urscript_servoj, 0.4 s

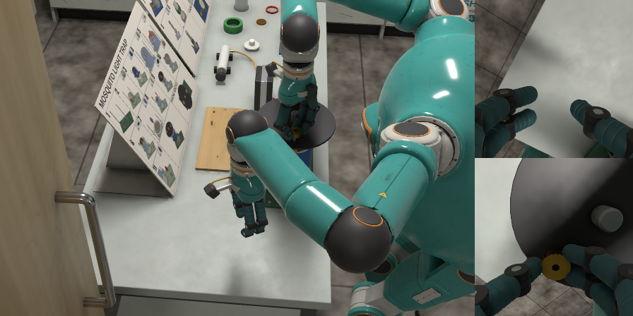R joints 133 19 -67 94 110 -94 -138, 313 142 226, -3 0 -100, -44 -90 1, 18, tips 0 -18 146, 12 16 147, -12 17 147. L joints 105 111 -74 132 -73 85 -2, 352 349 151, 0 0 -100, 68 -74 0, 30, tips 0 24 145, 12 -23 146, -12 -23 146. Torso joints 408. Base. Camera 102 1163 1140, 23 -68 -69, -95 -32 1
servoj([2.3185, 0.3384, -1.1776, 1.6373, 1.9273, -1.6478, -2.4113]) # right
rq_move(220) # right
set_thumb([0.000, -0.018, 0.146]) # right
set_index([0.012, 0.016, 0.147]) # right
set_middle([-0.012, 0.017, 0.147]) # right
servoj([1.8249, 1.9364, -1.2833, 2.3094, -1.2714, 1.4788, -0.0306]) # left
rq_move(195) # left
set_thumb([0.000, 0.024, 0.145]) # left
set_index([0.012, -0.023, 0.146]) # left
set_middle([-0.012, -0.023, 0.146]) # left
set_torso([0.408])
set_base([0.000, 0.000, 0.0000])

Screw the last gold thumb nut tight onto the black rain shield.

servoj([2.3113, 0.3368, -1.1822, 1.6440, 1.9195, -1.6423, -2.4085]) # right
rq_move(250) # right
set_thumb([0.000, -0.011, 0.144]) # right
set_index([0.012, 0.009, 0.145]) # right
set_middle([-0.012, 0.012, 0.145]) # right
set_base([0.000, 0.000, 0.0002])
